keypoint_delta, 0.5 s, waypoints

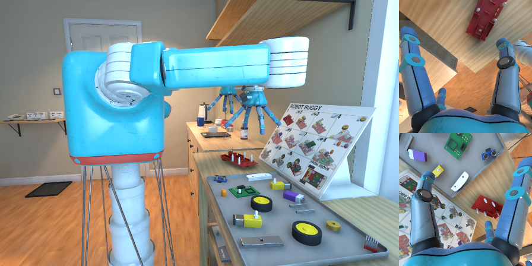R 186 110 717, 0 100 0, -15 0 99, 126, tips 0 -73 123, 96 0 108, 0 72 123, -96 0 108. L 138 70 1023, 0 100 0, 12 0 -99, 126, tips 0 73 123, 93 0 111, 0 -73 123, -95 0 110. Base. Camera 1111, 0 17 98, 100 1 0

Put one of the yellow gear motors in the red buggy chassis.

R504510490498500519502500481t500512500i500500500m500488500r500500500 L503514486500500518504500482t500488500i503500497m500512500r499500499 B500500501
